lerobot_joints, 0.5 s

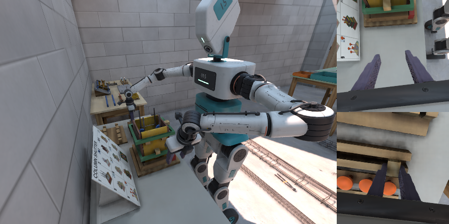R joints 75 54 -103 55 97 -65 -1, 514 -495 785, 0 0 -100, 4 -100 0, 27. L joints 94 70 -100 110 108 -66 -48, 428 241 960, 5 -42 -91, -99 -12 0, 60. Torso joints 401. Base. Camera 632 719 1439, -32 -84 -44, -93 37 -3
{"right_j1.pos": 75.2, "right_j2.pos": 53.5, "right_j3.pos": -102.8, "right_j4.pos": 55.1, "right_j5.pos": 97.0, "right_j6.pos": -64.7, "right_j7.pos": -1.0, "right_grip.pos": 21, "left_j1.pos": 93.5, "left_j2.pos": 70.1, "left_j3.pos": -100.1, "left_j4.pos": 110.0, "left_j5.pos": 107.5, "left_j6.pos": -65.7, "left_j7.pos": -48.5, "left_grip.pos": 47, "t1.pos": 401.2, "forward.pos": 0.0, "left.pos": 0.0, "turn_left.pos": 0.0}

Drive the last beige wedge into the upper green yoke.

{"right_j1.pos": 81.4, "right_j2.pos": 57.3, "right_j3.pos": -102.7, "right_j4.pos": 61.4, "right_j5.pos": 95.4, "right_j6.pos": -70.3, "right_j7.pos": 1.2, "right_grip.pos": 0, "left_j1.pos": 93.5, "left_j2.pos": 70.1, "left_j3.pos": -100.1, "left_j4.pos": 110.0, "left_j5.pos": 107.5, "left_j6.pos": -65.6, "left_j7.pos": -48.5, "left_grip.pos": 47, "t1.pos": 401.6, "forward.pos": 0.0, "left.pos": 0.0, "turn_left.pos": 0.0}
